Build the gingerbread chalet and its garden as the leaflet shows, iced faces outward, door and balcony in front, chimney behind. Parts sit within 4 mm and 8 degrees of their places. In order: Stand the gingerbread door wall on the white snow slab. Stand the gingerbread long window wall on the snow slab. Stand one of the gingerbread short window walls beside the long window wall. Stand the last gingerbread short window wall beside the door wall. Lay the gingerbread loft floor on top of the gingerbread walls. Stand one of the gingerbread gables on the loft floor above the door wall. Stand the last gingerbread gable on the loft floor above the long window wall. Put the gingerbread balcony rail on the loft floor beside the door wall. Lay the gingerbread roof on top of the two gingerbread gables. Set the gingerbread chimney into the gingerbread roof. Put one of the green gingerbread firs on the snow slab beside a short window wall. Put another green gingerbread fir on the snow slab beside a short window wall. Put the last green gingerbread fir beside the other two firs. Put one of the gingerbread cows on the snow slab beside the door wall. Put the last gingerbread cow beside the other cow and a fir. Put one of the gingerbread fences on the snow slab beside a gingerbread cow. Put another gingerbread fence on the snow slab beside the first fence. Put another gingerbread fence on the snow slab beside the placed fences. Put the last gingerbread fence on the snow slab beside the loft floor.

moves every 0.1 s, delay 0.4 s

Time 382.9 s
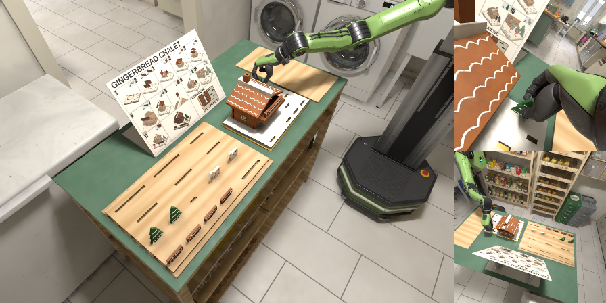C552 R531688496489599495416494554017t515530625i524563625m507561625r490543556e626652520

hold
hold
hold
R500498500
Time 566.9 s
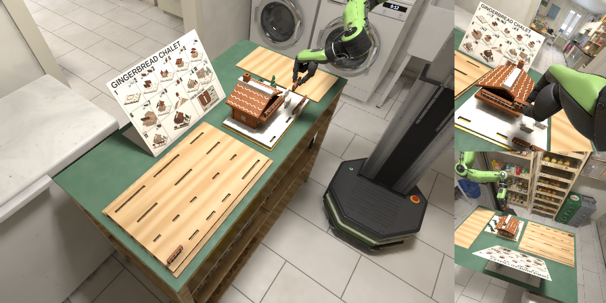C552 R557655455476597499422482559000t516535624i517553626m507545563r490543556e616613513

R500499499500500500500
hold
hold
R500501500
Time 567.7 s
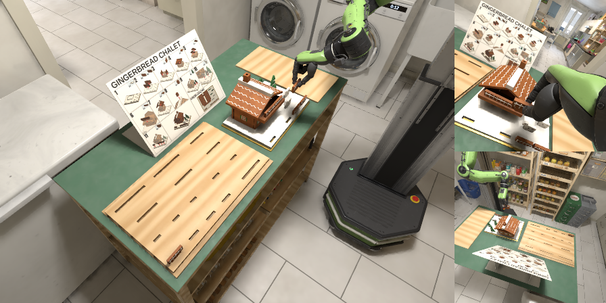C552 R557655453477597498422483560000t516535624i517553626m507545563r490543556e616615511

R500527500e501524499
R500527499e502525499
R500525499e501524499
R500524499e501523500
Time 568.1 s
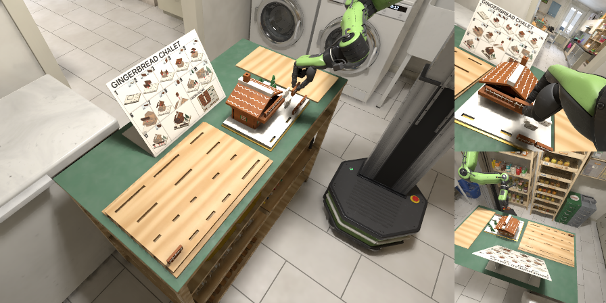C552 R557661454477597498422483560000t516535624i517553626m507545563r490543556e617619511

R501523499e500523500
R501522499e500523500
R500522500e500522500
R500523500e500523500
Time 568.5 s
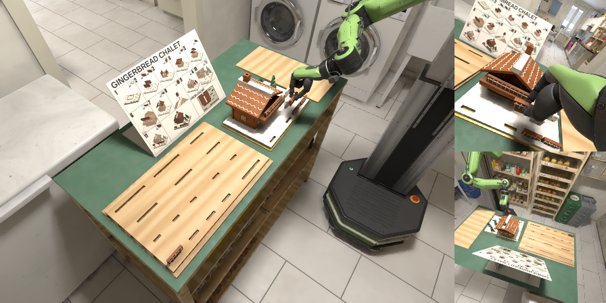C552 R557672454478598498422484560000t516535624i517553626m507545563r490543556e617629511

R500524499e501523499
R501523499e500523499
R500518499e499522500
R500512500e498516500
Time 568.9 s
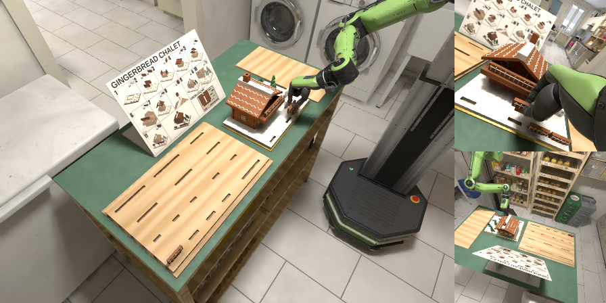C552 R557682454478597498422483560000t516535624i517553626m507545563r490543556e617639511

hold
R501501500
hold
hold
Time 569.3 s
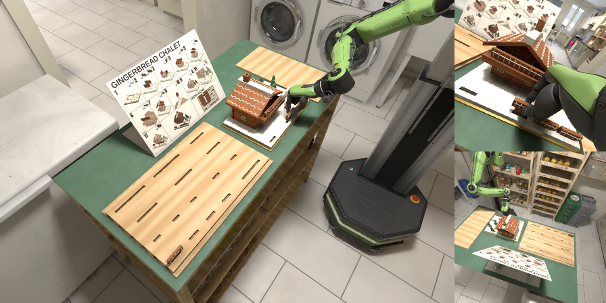C552 R557690454477597498422483560000t516535624i517553626m507545563r490543556e617649511

Rt503510497
hold
hold
R500501500
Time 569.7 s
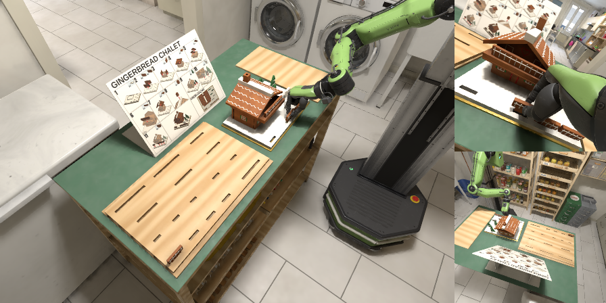C552 R557691454477597498422483560000t516535624i517553626m507545563r490543556e617650511

R500502500e500503499
R500503500e500505499
R500503499e500505499
R500504499e500504500
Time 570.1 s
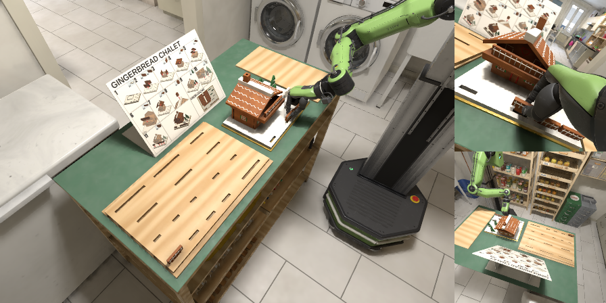C552 R557691454477597498422483560000t517534624i517553626m507545563r490543556e617650511

R500504500e500504500
R500499500e500499500
hold
hold
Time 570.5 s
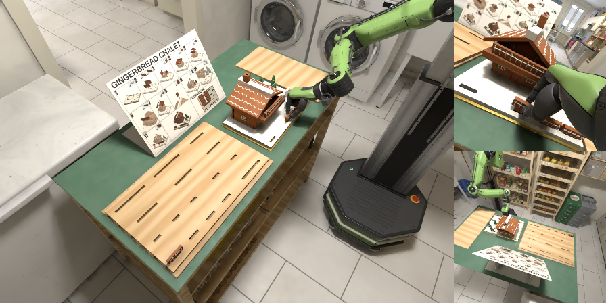C552 R557693453477597498422483560000t517535624i517553626m507545563r490543556e616652511

hold
hold
hold
R500499500501499500500
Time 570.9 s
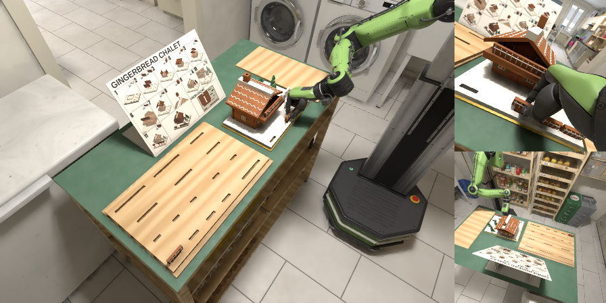C552 R557692453477597498422483560000t517535624i517553626m507545563r490543556e616652511

R501498500501498500500
R501498500501498500500
R501498500501498500500
hold
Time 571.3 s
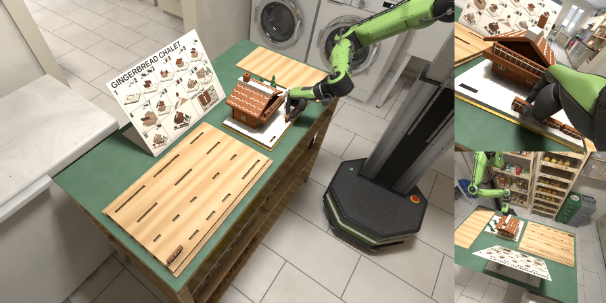C552 R557692453477597498422483560000t517535624i517553626m507545563r490543556e616652511

R500499500501499500500
hold
hold
hold
